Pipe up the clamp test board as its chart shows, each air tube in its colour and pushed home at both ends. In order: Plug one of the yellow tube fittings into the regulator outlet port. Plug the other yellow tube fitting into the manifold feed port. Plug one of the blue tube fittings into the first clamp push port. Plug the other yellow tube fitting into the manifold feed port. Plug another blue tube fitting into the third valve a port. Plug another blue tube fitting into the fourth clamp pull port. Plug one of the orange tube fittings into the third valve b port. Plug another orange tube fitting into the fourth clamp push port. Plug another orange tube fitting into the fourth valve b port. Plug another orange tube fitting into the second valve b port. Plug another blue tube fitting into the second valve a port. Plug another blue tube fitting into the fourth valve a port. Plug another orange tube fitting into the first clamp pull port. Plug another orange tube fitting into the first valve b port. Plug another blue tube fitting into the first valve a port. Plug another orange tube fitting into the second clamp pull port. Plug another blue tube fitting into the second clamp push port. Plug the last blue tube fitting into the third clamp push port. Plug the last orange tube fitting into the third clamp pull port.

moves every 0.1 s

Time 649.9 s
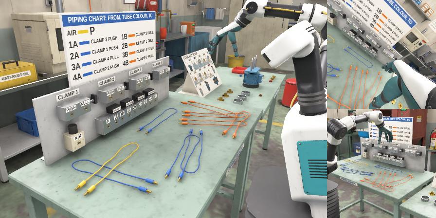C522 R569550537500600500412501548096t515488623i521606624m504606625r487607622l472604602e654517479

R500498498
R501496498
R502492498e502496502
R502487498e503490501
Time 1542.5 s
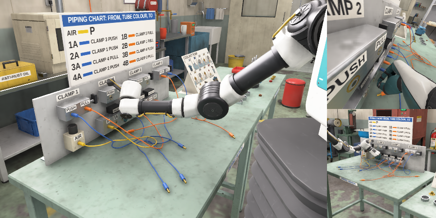C522 R461617505461590517542501591000t515541624i517553625m507544568r490540560l479540554e543571438

R511498493500488501500m500500506
R510499494500486501500r500500502l500500502
R508499495500485502500r500500502l500500502
R507500495501485502500
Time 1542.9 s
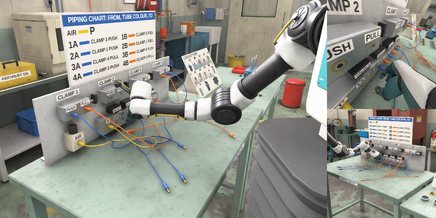C522 R465618502457590510525501597013t515527624i515567625m507544574r490540564l478540557e555577442

R506501495501485502500l500500502
R505503496500485502500r500501501
R504504497500485501500l501500502
R503505498501487501500
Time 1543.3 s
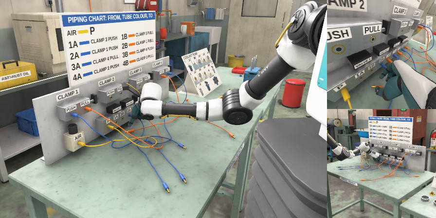C522 R467620500454589501504501600013t515527624i515567625m507544574r490540566l478540559e564579447

R502505498501489501500
R502506499500493501500
R501504500500496501500
hold
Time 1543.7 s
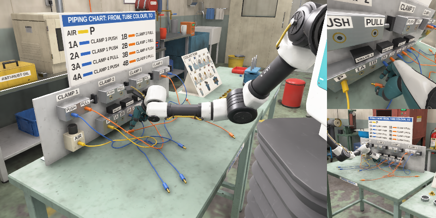C522 R467622500453588496493501600013t515527624i515567625m507544574r490540566l479539560e568579449

R501499499
hold
hold
R502505501500495500500
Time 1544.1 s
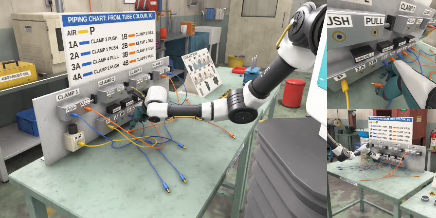C522 R467623500453588496492500600013t515527624i515567625m507544574r490540566l479539560e568579449

R502511502500491500500
R503512501500493500500
R502507499
R501505498
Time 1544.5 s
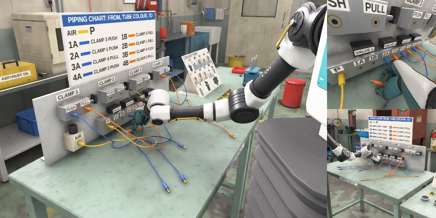C522 R468627501454588492484500599013t515527624i515567625m507544574r490540566l479539560e570579450

R500504498
R500502498
R501501499
Rr500499500
hold
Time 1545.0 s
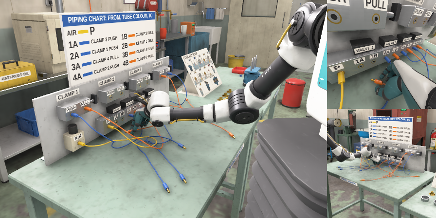C522 R468629500453588492484500599013t515527624i515567625m507544574r490540566l479539560e570580449

hold
Rt500504500i501495500
Rr500501500
Rt500504500i501495500
Rt499504500i500495500
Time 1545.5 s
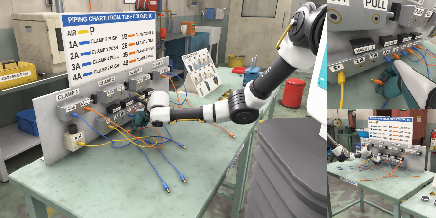C522 R468629500453588492484500599008t516530624i516562625m507544574r490540566l479539560e570580449

Rt499504500i500495500
Rt499504500i500495500
Rt499505500i500495500
Rt499505500
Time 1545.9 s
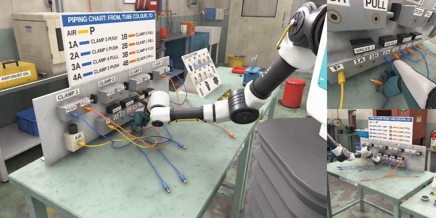C522 R468629500453588492484500599003t516533625i516557626m507544574r490540566l479539560e570579449

Rt499505499i501495499
Rt500510497i502489497m500500498r500500498l500500498
Rt500515495i502485495m500500497r500500497
Rm500500497l500500497
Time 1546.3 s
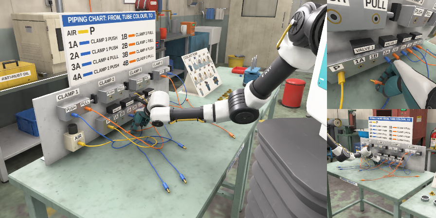C522 R468629500453588492484500599001t516534625i516556626m507544572r490540564l479540558e570579449

Rm500500497r500500497
Rm500500497r500500497l501500498
Rm500500497r500500497l501501498
hold
Rm500500497r500500497l500500498
hold
